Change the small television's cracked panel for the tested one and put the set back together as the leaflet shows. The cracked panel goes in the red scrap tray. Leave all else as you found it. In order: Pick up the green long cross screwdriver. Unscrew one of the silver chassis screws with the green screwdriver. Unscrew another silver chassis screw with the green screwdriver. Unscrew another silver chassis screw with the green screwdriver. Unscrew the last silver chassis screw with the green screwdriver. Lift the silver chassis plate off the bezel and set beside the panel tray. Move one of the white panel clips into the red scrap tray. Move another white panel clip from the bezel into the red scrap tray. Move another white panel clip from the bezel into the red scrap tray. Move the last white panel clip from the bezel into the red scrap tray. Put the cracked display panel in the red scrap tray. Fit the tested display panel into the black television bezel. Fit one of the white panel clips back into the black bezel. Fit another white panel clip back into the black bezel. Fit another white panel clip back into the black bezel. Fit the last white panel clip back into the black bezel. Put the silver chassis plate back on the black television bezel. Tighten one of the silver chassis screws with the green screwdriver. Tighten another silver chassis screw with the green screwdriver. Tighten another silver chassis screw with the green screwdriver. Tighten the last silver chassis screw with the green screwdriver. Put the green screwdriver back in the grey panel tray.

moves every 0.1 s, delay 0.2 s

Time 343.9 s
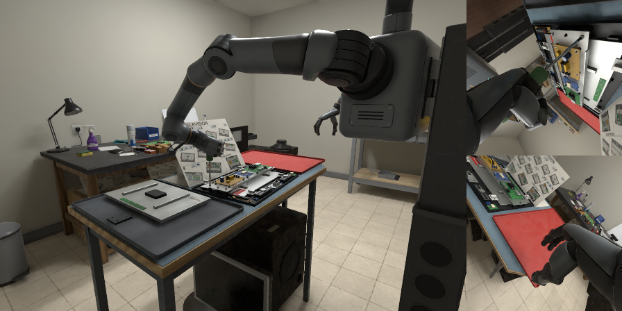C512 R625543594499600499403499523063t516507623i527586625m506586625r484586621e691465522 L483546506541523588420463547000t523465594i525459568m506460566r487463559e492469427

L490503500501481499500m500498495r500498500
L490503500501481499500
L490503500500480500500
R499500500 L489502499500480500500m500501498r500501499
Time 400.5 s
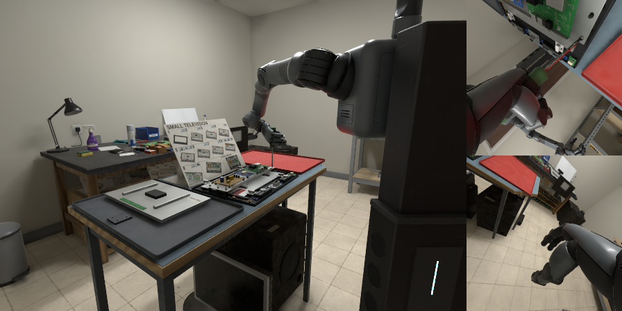C512 R744543536499600500447499585063t516507623i527586625m506586625r484586621e740465437 L563547557597522492516463592000t523465594i525459567m506461566r487463559e536474513

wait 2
L499501499
hold
Lm500498499r500499501
L499501500500500500500m500496498r500498501
Lr500498502
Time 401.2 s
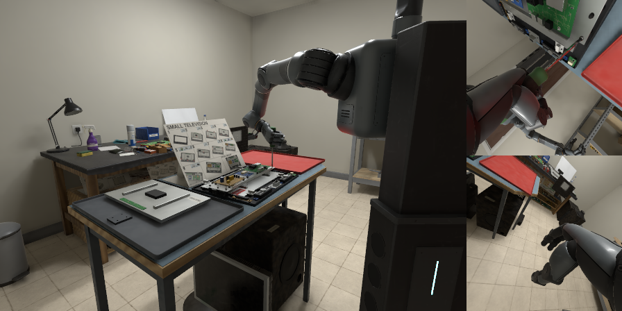C512 R744543535499600500447499585063t516507623i527586625m506586625r484586621e740465437 L563547556597522492516463592000t523465594i525459567m506461566r487463559e536474513

L500501502500496500500r500497502
L501502506500488500500m500497496
L501502508500483500500m500498495r500499501
L499501508500481500500
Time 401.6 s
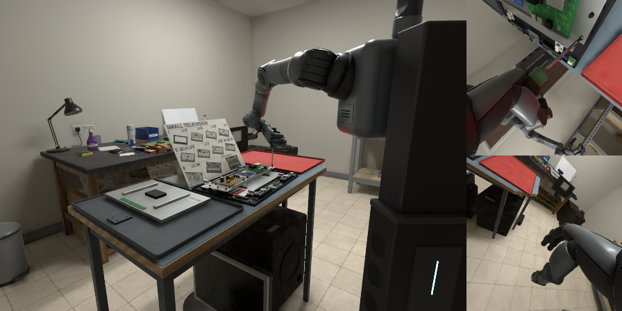C512 R744543535499600500447499585063t516507623i527586625m506586625r484586621e740465437 L564547557597523494514463592000t523465594i525459568m506460567r487462560e535473512

L498501509500480499500
L498501510500480499500
L497502509499481500500
L497502509500481500500
